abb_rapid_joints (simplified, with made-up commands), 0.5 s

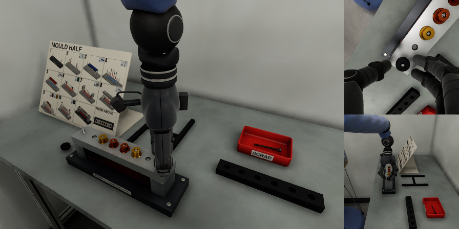R joints 126 48 -119 131 -74 17 136, 579 -253 128, 0 0 -100, 84 55 0, 38, tips 0 -31 176, 15 30 178, -15 30 178. Torso joints 607. Base. Camera 319 -420 435, 74 40 -54, 47 -88 -1
MoveAbsJ [126.4,48.3,-118.8,131.2,-74.4,17.0,136.0], v10, fine, tool0;
g_MoveTo 38.1;
Set_thumb [0.0,-30.8,176.3];
Set_index [15.2,29.7,177.5];
Set_middle [-15.2,29.8,178.0];
Set_torso [606.8];
Set_base [0.0,0.0,0.0];

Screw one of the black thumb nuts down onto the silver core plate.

MoveAbsJ [127.6,48.0,-120.6,130.8,-73.1,17.3,81.3], v20, fine, tool0;
Set_thumb [0.0,-31.1,176.3];
Set_index [15.2,29.8,177.5];
Set_middle [-15.2,30.0,177.9];
